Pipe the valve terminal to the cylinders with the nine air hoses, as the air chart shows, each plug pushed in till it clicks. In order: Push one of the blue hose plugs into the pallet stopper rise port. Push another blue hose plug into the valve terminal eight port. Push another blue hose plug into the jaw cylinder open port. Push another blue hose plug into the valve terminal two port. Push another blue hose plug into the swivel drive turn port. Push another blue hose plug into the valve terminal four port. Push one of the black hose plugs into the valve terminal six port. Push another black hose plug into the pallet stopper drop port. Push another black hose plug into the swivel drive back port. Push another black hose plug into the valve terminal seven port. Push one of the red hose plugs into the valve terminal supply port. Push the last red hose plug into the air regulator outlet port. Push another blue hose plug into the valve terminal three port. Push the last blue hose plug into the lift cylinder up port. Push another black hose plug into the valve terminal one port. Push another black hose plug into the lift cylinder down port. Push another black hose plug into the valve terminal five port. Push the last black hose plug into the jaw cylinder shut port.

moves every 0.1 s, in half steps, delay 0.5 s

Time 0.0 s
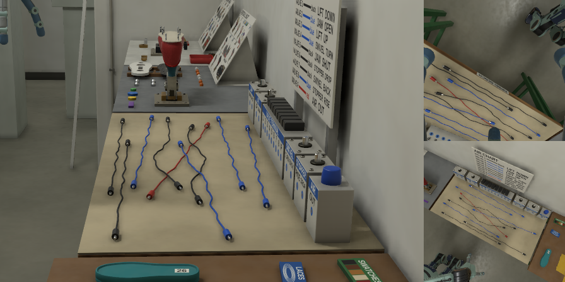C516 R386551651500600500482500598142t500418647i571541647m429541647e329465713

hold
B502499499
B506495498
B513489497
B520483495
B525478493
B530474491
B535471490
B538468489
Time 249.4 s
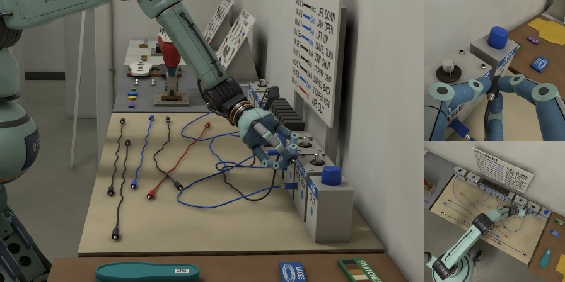C516 R539606604556532423417523449009t500487645i512506646m491507645e451518667

R485516486483470508500t500516491i478488485m519487486
R489518488482470510500t500518490i476487483m521486484
R493518489480470509500t500517491i478488485m519487486
R493520489481472507500t500514493i481489488m517489489
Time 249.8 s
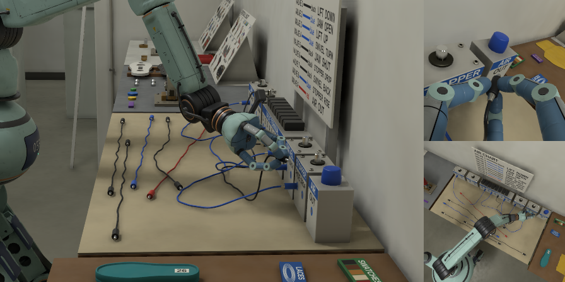C516 R535606602568527432427511432009t500487645i511506645m491507645e449516662

R494522491483472508500t500516491i479488485m519488487
R498520496483470508500t500515492i480489487m518488488
R501518498483470508500i481489487m517489489
R501518498483470508500t500517491i478488485m519488487
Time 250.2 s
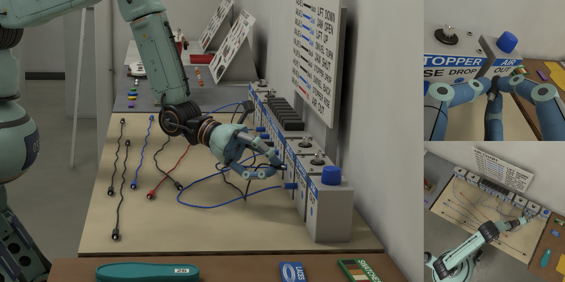C516 R533610599581524447447494416008t500487645i511506645m491507644e447519652

R502520501480470509500t500519489i476487482m521486484
R502520501480470509500t500520488i475486481m523486482
R503522502483470508500t500514493i481489488m516489489
R508526503483470508500t500515491i480489486m518488487
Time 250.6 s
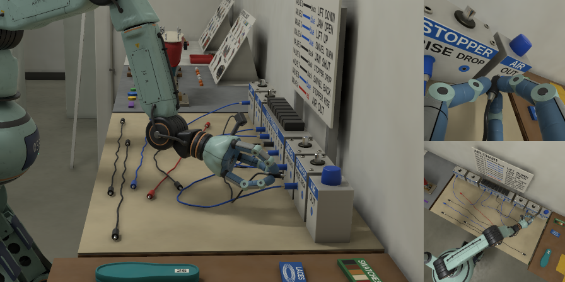C516 R532614598589523460464481409008t500487645i511506646m491507644e445522646

R511524502483472508500t500514492i481490487m516489489
R515522502486476508500t500516491i480489486m518488487
R521520501487480506500t500518490i477487484m520487485
R519516500492486505500t500513493i482490488m515490490
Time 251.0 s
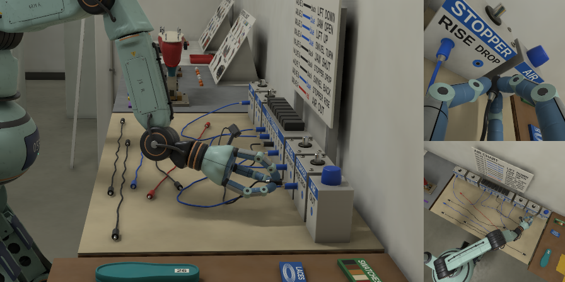C516 R533619599594524477487466407008t500487645i511506645m491507644e443527640

R516508501496492502500
R509502501
hold
hold
